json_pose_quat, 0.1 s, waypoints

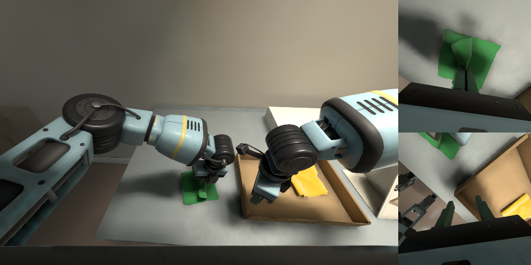R 329 -174 153, 0 0 -100, 86 -50 0, 50. L 412 -12 45, 0 26 -96, 19 -95 -26, 3. Base. Head 0 46. Camera 162 0 577, 70 0 -72, 0 -100 0
{"right": {"position": [0.329, -0.174, 0.153], "rotation": [0.001, -0.867, -0.499, 0.001], "gripper": 0.050}, "left": {"position": [0.412, -0.012, 0.045], "rotation": [0.132, -0.987, -0.093, -0.011], "gripper": 0.003}, "base": [0.000, 0.000, 0.000], "head": [-0.001, 0.798]}

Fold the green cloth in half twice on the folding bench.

{"right": {"position": [0.329, -0.173, 0.153]}, "left": {"position": [0.412, -0.014, 0.039], "rotation": [0.124, -0.988, -0.093, -0.012], "gripper": 0.000}, "head": [-0.008, 0.800]}
